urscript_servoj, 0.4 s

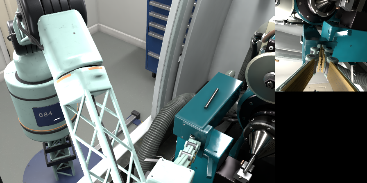R joints -6 56 76 54 104 129, 750 344 1166, -65 71 -26, 17 -19 -97, 0. Torso joints 180. Base. Camera 1173 16 1777, -72 29 -63, 37 93 0
servoj([-0.1090, 0.9766, 1.3228, 0.9379, 1.8230, 2.2449])
rq_move(255)
set_torso([0.180])
set_base([0.000, 0.000, 0.0000])

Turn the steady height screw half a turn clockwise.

servoj([-0.0841, 0.8933, 1.5397, 1.0475, 1.6633, 2.1896])
set_base([0.000, 0.000, -0.0011])
